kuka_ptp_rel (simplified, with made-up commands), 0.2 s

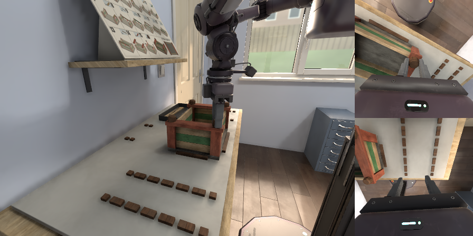R joints 91 43 -106 110 -75 -4 146, 425 -167 197, 0 0 -100, 17 -98 0, 60. L joints 66 61 -90 119 -76 -20 -8, 357 235 139, 0 0 -100, -46 89 0, 26. Torso joints 943. Camera 251 702 323, 43 -83 -34, -89 -45 -3

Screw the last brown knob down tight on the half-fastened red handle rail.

L: PTP_REL {A1 0.00, A2 0.01, A3 0.01, A4 -0.02, A5 0.02, A6 0.04, A7 -0.10}
L: GRIP(39.8)
